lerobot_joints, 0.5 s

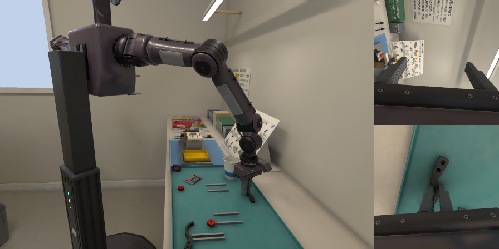R joints 68 81 -122 72 -36 11 14, 291 -605 879, 0 0 -100, -96 28 0, 9. L joints 29 107 -81 121 46 34 -12, 429 303 1241, 71 -71 0, 0 0 100, 110. Torso joints 916. Base. Camera -413 -919 1349, 72 65 -26, 67 -74 2
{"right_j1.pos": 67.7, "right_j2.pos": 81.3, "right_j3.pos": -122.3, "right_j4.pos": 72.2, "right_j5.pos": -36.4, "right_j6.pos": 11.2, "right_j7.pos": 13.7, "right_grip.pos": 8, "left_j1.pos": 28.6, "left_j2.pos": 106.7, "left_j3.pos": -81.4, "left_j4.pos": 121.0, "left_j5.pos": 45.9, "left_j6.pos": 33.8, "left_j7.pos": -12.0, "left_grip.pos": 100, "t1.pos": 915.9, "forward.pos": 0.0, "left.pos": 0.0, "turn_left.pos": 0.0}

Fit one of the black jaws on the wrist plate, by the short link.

{"right_j1.pos": 71.2, "right_j2.pos": 85.4, "right_j3.pos": -120.2, "right_j4.pos": 75.9, "right_j5.pos": -41.7, "right_j6.pos": 9.2, "right_j7.pos": 11.2, "right_grip.pos": 6, "left_j1.pos": 28.5, "left_j2.pos": 106.8, "left_j3.pos": -81.5, "left_j4.pos": 121.1, "left_j5.pos": 46.0, "left_j6.pos": 33.8, "left_j7.pos": -12.0, "left_grip.pos": 100, "t1.pos": 915.9, "forward.pos": 0.0, "left.pos": 0.1, "turn_left.pos": 0.0}
